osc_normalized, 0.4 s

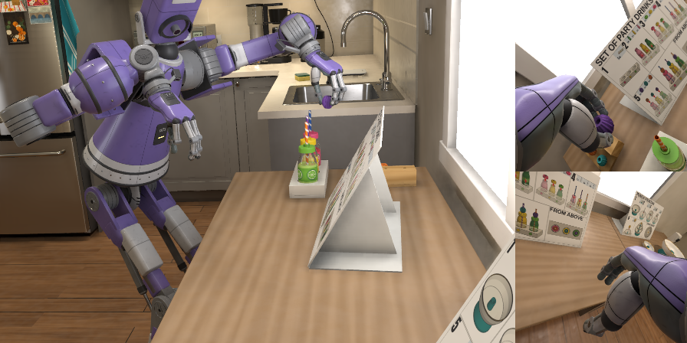R 405 -289 228, -1 0 -100, 97 -24 -1, 67, tips 15 6 125, 24 88 126, 7 88 125, -10 40 66. L 511 195 266, 2 0 -100, -100 6 -2, 26, tips 15 -27 124, 24 -68 125, 6 -68 125, -11 -43 56. Base. Camera 1312 -1230 548, -57 77 -28, 81 58 -6

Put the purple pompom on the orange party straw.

[0.000, 0.000, 0.000, 0.000, 0.000, 0.000, -0.39, 0.000, 0.000, 0.000, 0.000, 0.000, 0.000, 0.000, 0.000, 0.000, 0.000, 0.000, 0.000, -0.173, -0.249, -0.065, -0.001, 0.000, -0.042, 0.77, 0.000, 0.000, 0.000, 0.000, 0.000, 0.000, 0.000, 0.000, 0.000, 0.000, 0.000, 0.000, 0.000, 0.000, 0.000]
